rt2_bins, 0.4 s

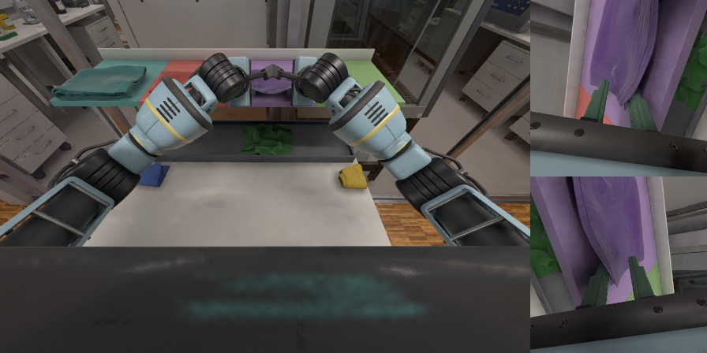R 659 -79 1158, 86 20 -48, 49 -1 87, 28. L 659 42 1158, 85 -22 -47, -49 1 -87, 28. Base. Head 0 52. Camera 83 0 1437, 62 0 -78, 0 -100 0

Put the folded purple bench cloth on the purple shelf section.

0 127 128 130 128 128 128 190 126 128 131 128 128 128 189 128 128 128 128 128
